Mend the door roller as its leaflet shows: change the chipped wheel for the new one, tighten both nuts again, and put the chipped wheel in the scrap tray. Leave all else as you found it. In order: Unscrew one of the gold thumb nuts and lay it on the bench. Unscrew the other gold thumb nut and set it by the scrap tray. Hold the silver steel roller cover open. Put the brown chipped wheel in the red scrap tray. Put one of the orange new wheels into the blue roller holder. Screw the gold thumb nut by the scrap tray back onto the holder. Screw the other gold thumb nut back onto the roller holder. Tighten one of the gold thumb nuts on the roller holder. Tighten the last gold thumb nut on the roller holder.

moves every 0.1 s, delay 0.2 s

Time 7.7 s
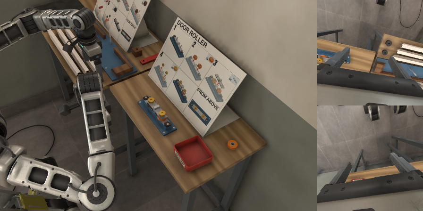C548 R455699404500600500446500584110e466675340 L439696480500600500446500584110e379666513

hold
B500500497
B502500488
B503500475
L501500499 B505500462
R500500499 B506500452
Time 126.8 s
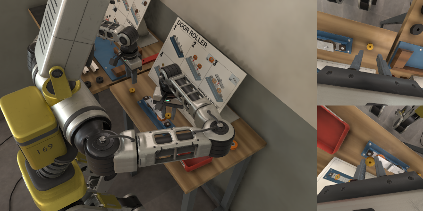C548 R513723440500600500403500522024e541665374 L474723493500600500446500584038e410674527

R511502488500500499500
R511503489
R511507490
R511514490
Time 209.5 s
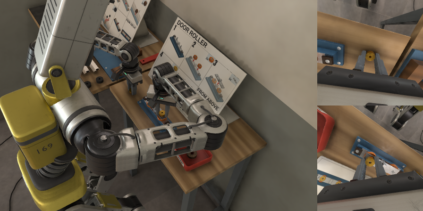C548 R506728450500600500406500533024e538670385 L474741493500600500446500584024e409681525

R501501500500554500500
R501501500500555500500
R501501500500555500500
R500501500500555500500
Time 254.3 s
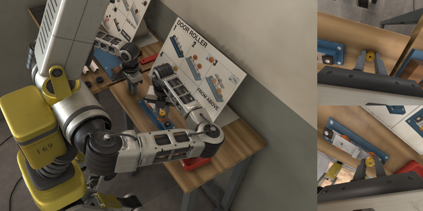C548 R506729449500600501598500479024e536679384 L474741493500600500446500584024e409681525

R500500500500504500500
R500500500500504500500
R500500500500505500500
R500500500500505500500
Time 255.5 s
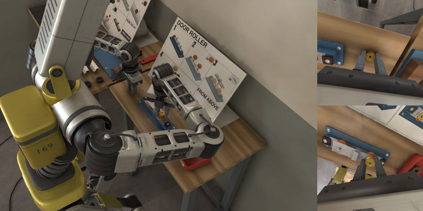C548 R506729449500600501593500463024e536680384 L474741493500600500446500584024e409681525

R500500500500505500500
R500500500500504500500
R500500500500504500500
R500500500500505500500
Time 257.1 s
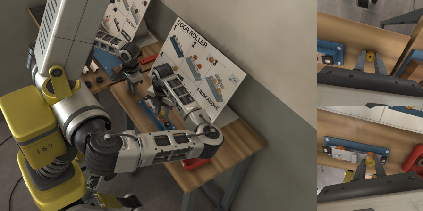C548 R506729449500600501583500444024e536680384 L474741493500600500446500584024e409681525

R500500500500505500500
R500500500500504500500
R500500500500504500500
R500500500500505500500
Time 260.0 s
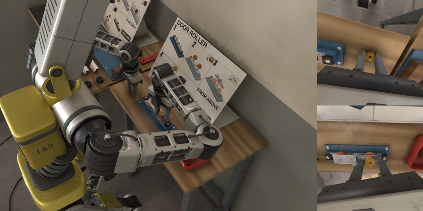C548 R506729449501600501572500431039e536681384 L474741493500600500446500584024e409681525

R500491500 L500493500
R500487500 L500491500500499500500
R500483500499500501500 L500488500500498500500
R500482499 L500486500500498500500
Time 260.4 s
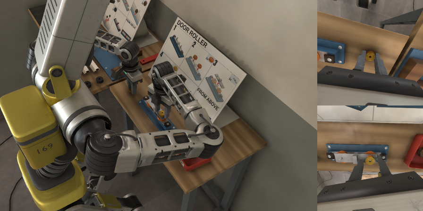C548 R506725449501600501572500431039e536679384 L474738493500600500445500584024e409681525

R502483495e504485497 L500485500500497500500
R504484489e507480490 L501484499500495500500
R507485483 L503483497500492500500
R509487478500500500509 L506484494500489500500
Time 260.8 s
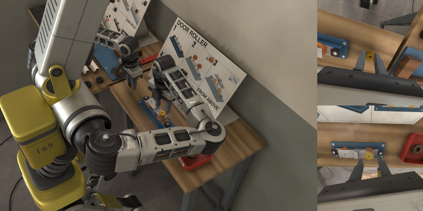C548 R507717447500600500572500431039e538673383 L474732493500600500441500581024e410678526

R510488475 L508485491500486500500
R510489473500500500509 L509488489500484500500
R509491472 L511492489500485500500
R508493472499499500508 L511496489500487500500
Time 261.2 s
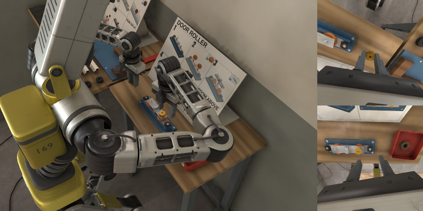C548 R511712436500600501572500431057e541670372 L477725489500600500426500567024e415677526

R507493475 L510498488500488500500
R506492477500500500509 L510499487500488500500
R506493476 L510500487500489500500
R506493475499500500509 L511500486500490500500
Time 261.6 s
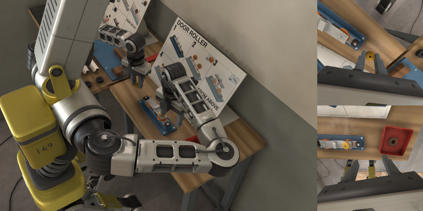C548 R514709425500600500573500431074e542669360 L482724484500600500414500551024e422679524

R506493475 L511500486500490500500
R506493476500500500509 L511500487500489500500
R505494477 L511500487500490500500
R504496478500500500509 L512500486500491500500
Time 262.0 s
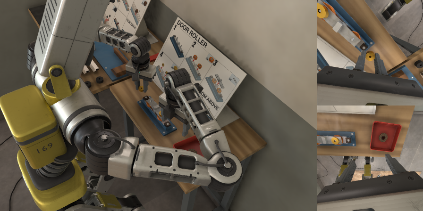C548 R516706414500600500573500431092e541667348 L486724478500600500407500537024e430680521

R504497481 L512500486500492500500
R503497485499500501509 L511499487500493499500
R501498491 L509500489500494499500e512498495
R501499495 L507500491500496500500
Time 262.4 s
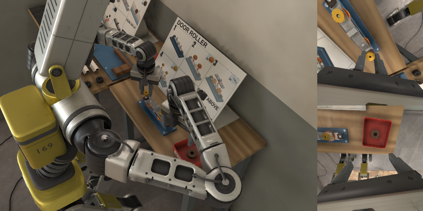C548 R518704406500600500573500431110e539666340 L491724473500600500403500526024e436681519

L505500494500497500500
L503500496
R500500500 L502501497500498500500
L503501496500498500500
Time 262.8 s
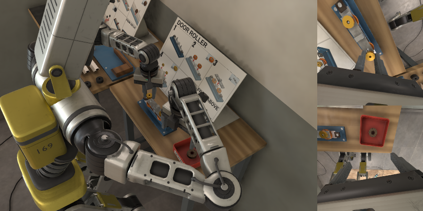C548 R518704404500600500573500431110e538666337 L494724469500600500402500520024e440681516

L503502496
L503502497
hold
L500501500
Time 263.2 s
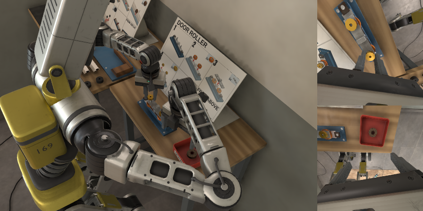C548 R518704404500600500573500431110e538666337 L495725467500600500402500518024e442682515

L500501500
hold
hold
hold
hold
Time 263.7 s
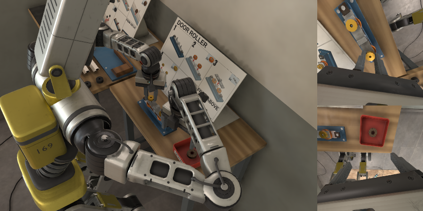C548 R518704404500600500573500431110e538666337 L495725467500600500402500518024e442682515

L501500501
L501501502
L500501501
L500502500
L500502500
L500502500
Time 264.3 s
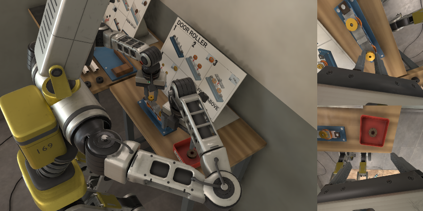C548 R518704404500600500573500431110e538666337 L495726468500600500402500518024e442682515

L499502500
L499502500
L500503500
L500503500
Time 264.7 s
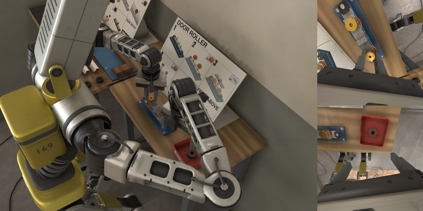C548 R518704404500600500573500431110e538666337 L495727468500600500402500518024e442682515

L500503500
hold
L500502501
hold
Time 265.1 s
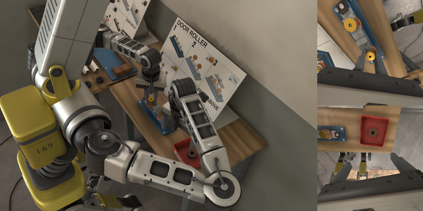C548 R518704404500600500573500431110e538666337 L495728468500600500402500518024e442683515

L500500500
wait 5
L500501501
L500501501500502500500
L500501501500512500500
L500501500500525500500
L500501500500540500500
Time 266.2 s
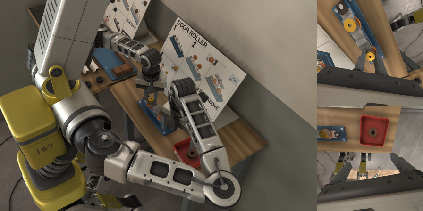C548 R518704404500600500573500431110e538666337 L495728468500600500403500526024e442683515

L500501500500550500500
L500501500500554500500
L500501500500555500500
L500501500500555500500e502491502
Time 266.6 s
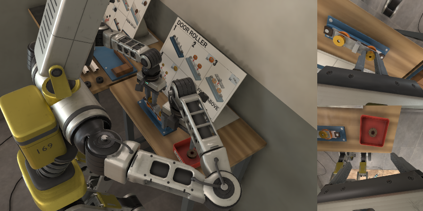C548 R518704404500600500573500431110e538666337 L495728467500600500442500582024e442681516

L501501500500555500500
L500501500500554500500
L500501500500554500500
L500501500500555500500
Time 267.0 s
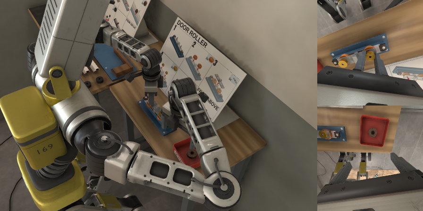C548 R518704404500600500573500431110e538667337 L495728467500600500511500599024e442678516

L500501500500555500500e501492501
L500501500500555500500
L500501500500555500500
L500501500500555500500
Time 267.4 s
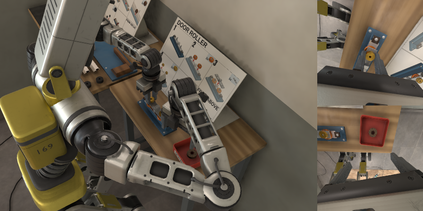C548 R518704404500600500573500431110e538666337 L495728467500600500586500551024e443675517

L500501500500555500500
L500501500500555500500e501493500
L500501500500555500500
L500501500500555500500
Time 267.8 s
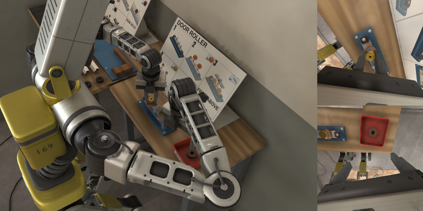C548 R518704404500600500573500431110e538666337 L495728467500600500596500470024e443673517

L500501500500553500500
L499501500500544500500
L499501500500533500500
L499501500500519500500
